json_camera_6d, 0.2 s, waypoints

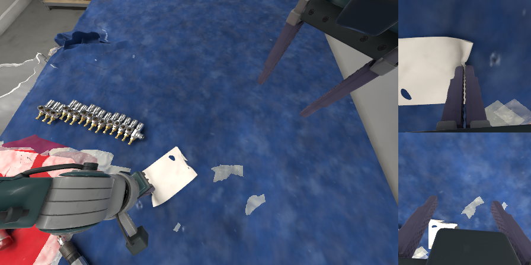R 148 -69 228, 0 36 93, 66 70 -27, 80. L -139 161 372, 1 36 93, -77 60 -23, 2. Camera 1239, 0 -36 -93
{"right": {"position": [0.148, -0.069, 0.228], "rotation": [0.747, -0.620, 0.241, 0.665, 0.696, -0.271], "gripper": 0.080}, "left": {"position": [-0.139, 0.161, 0.372], "rotation": [0.643, 0.714, -0.278, -0.766, 0.601, -0.226], "gripper": 0.002}}

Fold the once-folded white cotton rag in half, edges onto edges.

{"right": {"position": [0.148, -0.068, 0.228], "rotation": [0.747, -0.620, 0.241, 0.665, 0.696, -0.271], "gripper": 0.080}, "left": {"position": [-0.140, 0.162, 0.374], "rotation": [0.642, 0.714, -0.278, -0.766, 0.599, -0.233], "gripper": 0.000}}
